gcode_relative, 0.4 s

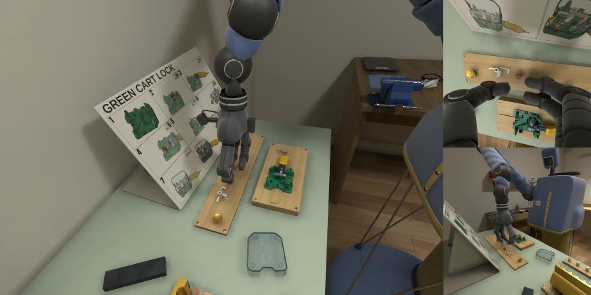R 622 125 50, 1 14 -99, -2 -99 -14, 24, tips 0 -24 159, 15 22 160, -15 22 160. Camera 487 543 475, 28 -74 -62, -95 -30 -8

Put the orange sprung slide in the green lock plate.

G91 G1 X3.4 Y2.6 Z-1.5 A-0.2 B0.3 C0.5 S24.0
